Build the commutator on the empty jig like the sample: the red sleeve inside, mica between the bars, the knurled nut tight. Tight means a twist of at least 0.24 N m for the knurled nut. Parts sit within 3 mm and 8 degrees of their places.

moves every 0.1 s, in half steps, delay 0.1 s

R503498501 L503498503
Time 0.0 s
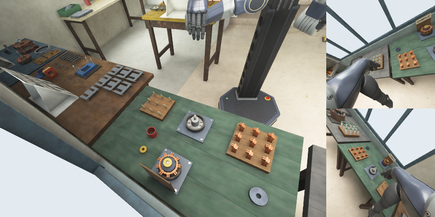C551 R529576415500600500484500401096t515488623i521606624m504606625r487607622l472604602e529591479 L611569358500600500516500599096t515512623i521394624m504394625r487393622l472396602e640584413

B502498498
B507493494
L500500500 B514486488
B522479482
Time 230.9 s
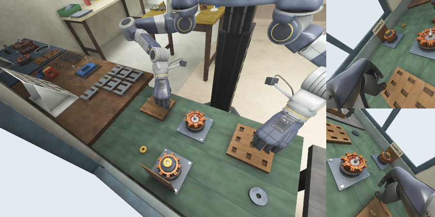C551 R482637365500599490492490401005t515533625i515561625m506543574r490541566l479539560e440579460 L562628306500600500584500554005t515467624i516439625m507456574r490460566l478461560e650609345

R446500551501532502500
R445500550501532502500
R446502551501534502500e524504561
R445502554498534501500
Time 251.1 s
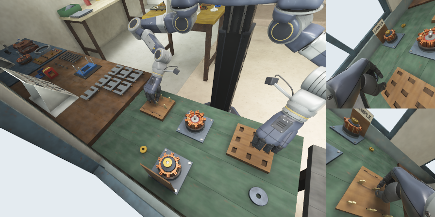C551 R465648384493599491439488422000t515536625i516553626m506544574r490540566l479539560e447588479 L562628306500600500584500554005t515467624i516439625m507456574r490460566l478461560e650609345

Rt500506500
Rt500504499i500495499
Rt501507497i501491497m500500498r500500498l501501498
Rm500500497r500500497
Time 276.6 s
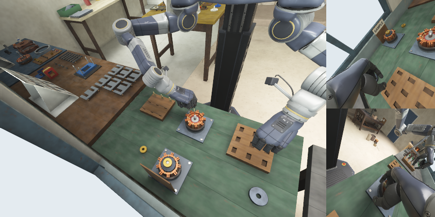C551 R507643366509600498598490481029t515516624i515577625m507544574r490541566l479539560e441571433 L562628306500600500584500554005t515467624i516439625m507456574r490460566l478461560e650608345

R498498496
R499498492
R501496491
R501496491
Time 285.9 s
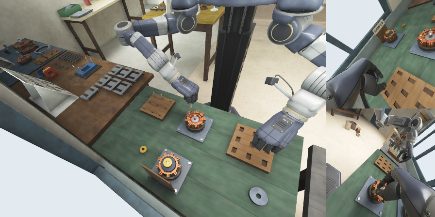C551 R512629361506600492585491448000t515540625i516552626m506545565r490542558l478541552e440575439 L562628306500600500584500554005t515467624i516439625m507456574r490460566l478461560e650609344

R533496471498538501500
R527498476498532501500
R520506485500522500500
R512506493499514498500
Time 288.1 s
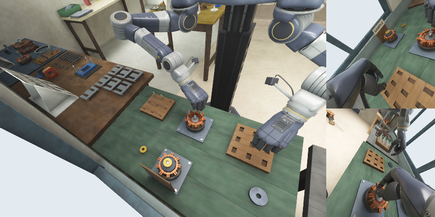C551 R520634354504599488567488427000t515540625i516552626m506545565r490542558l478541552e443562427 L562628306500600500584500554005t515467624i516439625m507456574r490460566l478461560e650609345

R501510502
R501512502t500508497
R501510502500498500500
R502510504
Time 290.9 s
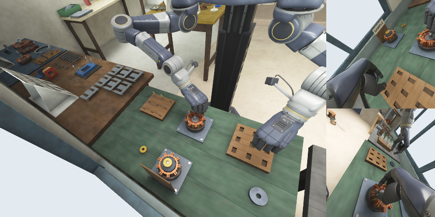C551 R519638354504599488568489428005t515532624i515562625m507544574r490540566l478540559e443564426 L562628306500600500584500554005t515467624i516439625m507456574r490460566l478461560e650609345

R474488526500474500500
R466498532502466499500
R463498531502462499500
R465500530502462499500
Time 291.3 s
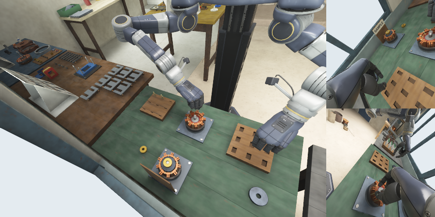C551 R514635359506599490580489440005t515532624i515562625m507544574r490541566l479539560e440570435 L562628306500600500584500554005t515467624i516439625m507456574r490460566l478461560e650609345

R468500531500462500500
R468502531501462502500e500526515
R465504530503464501500
R462504529503464501500
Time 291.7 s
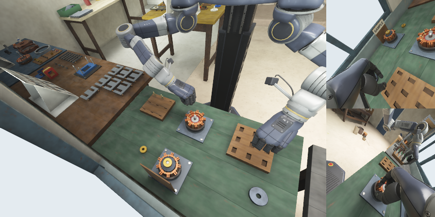C551 R507635365509599492593489466005t515532624i515562625m507544574r490541566l479539560e440580442 L562628306500600500584500554005t515467624i516439625m507456574r490460566l478461560e650609345

R463502531501464502500
R464502533501464502500e500500500
R466502532503464501500
R466502532503462501500
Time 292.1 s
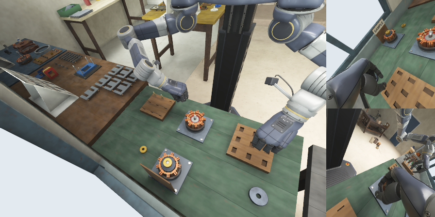C551 R499636372510599496599489492005t515532624i515562625m507544574r490541566l479539560e440582444 L562628306500600500584500554005t515467624i516439625m507456574r490460566l478461560e650609345

R467502534501462502500
R468504533502464504500e499492492
R468504533502464504500
R468502533501464502500
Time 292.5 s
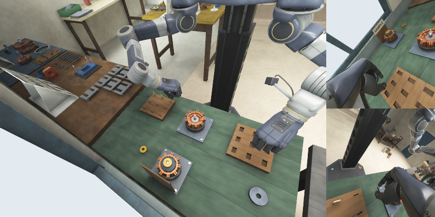C551 R491637379510600499597490521005t515532624i515562625m507544574r490541566l479539560e440582443 L562628306500600500584500554005t515467624i516439625m507456574r490460566l478461560e650609345

R468502531501464502500e501492491
R468502531503464501500
R468502531503464501500
R468504531501464502500e501488491
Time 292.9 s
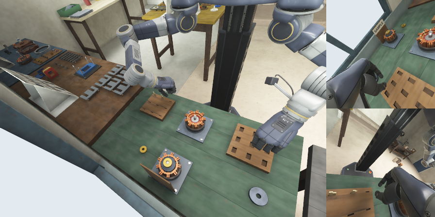C551 R484637386509600502588491547005t515532624i515562625m507544574r490541566l479539560e440581442 L562628306500600500584500554005t515467624i516439625m507456574r490460566l478461560e650609345

R467504529502464504500e499464487
R467506529502464504500e500448485
R469510529501464502500e502450488
R475518524500472500500
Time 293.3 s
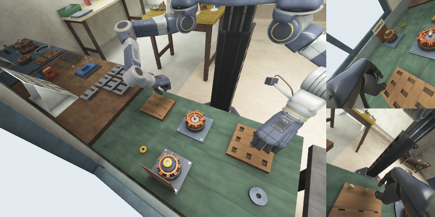C551 R476638393506600505572492569005t515532624i515562625m507544574r490541566l479539560e440574440 L562628306500600500584500554005t515467624i516439625m507456574r490460566l478461560e650609345

R488530514500486500500
R496528506
hold
hold
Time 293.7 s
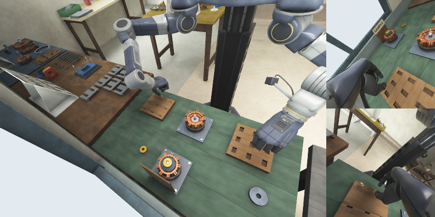C551 R472644396506600506562492578005t515532624i515562625m507544574r490541566l479539560e440573439 L562628306500600500584500554005t515467624i516439625m507456574r490460566l478461560e650609345

hold
hold
R501506502
R499514503
R501516502e501504491
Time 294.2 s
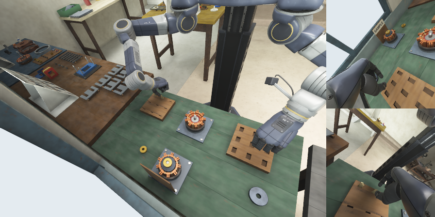C551 R472644396505600506562492578005t515532624i515562625m507544574r490541566l479539560e440574439 L562628306500600500584500554005t515467624i516439625m507456574r490460566l478461560e650609345

R501514502
hold
R501502502
hold
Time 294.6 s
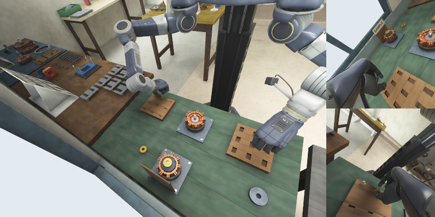C551 R472648396505600506562492578005t515532624i515562625m507544574r490541566l479539560e440575439 L562628306500600500584500554005t515467624i516439625m507456574r490460566l478461560e650609345

hold
Rt500504500i500496500
R500498500
Rt500504500i500495500
Rt500504500i501495500
Rt500504500i501495500
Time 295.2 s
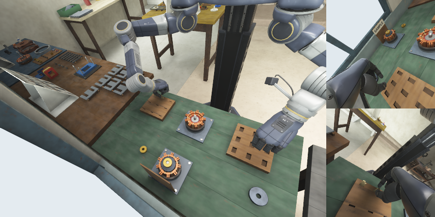C551 R472647396505600506562492578000t515536624i516558625m507544574r490541566l479539560e440575439 L562628306500600500584500554005t515467624i516439625m507456574r490460566l478461560e650609345

Rt500504500i501495500
Rt500504500i500496500
Rt500502499i500497499l500500499
Rt501506498i501493497m500500498r500500498l500500497
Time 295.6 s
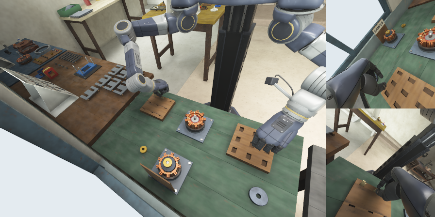C551 R472647396505600506562492578000t515539625i516554626m507544574r490541566l479539560e440575439 L562628306500600500584500554005t515467624i516439625m507456574r490460566l478461560e650609345

Rt501507497i501493497m500500497r500500497l501500497
Rt501512497i501494498m500500497
Rt501511497m500500497r500500497l501501498
Rm500500497l500500498
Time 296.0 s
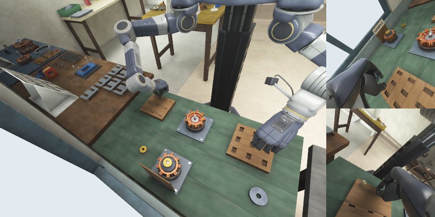C551 R472647396505600506562492578000t515538625i517550625m507544571r491540563l479539557e440575439 L562628306500600500584500554005t515467624i516439625m507456574r490460566l478461560e650609345

Rm500500497r499500497l500500498
Rm500500497r499500497l500500498
hold
Rt502511497m500500497r500501498l500501498
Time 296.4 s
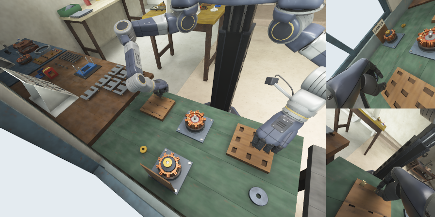C551 R472647396505600506562492578000t515538625i517550625m507544567r490540560l479540554e440575439 L562628306500600500584500554005t515467624i516439625m507456574r490460566l478461560e650609345

Re500510500
Re501536506
Rr500501499e502554510
Re505558511
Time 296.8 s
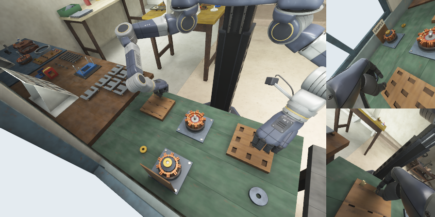C551 R472647396506600506562492578000t515538625i517550625m507544565r490541558l478541553e440578440 L562628306500600500584500554005t515467624i516439625m507456574r490460566l478461560e650609345

Re506552508
R501496502
R501492502
R501484502e498484496
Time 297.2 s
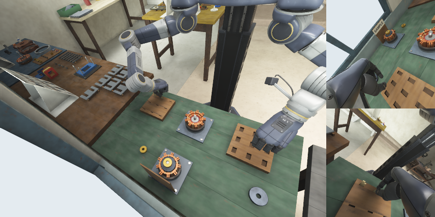C551 R472647396506600506562492578000t515538625i517550625m507544565r490542558l478541553e441588442 L562628306500600500584500554005t515467624i516439625m507456574r490460566l478461560e650609345

R501476502
R501464502500512500500
R501454502500526500500
R500452500500534500500
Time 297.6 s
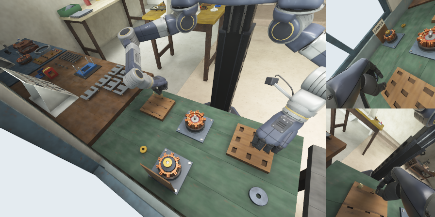C551 R472640396506600506567492574000t515538625i517551625m507544565r490542558l478541553e440585443 L562628306500600500584500554005t515467624i516439625m507456574r490460566l478461560e650609345

R502458499500536500500e497482528
R510470493500536500500
R520480485500536500500
R530488479499536498500
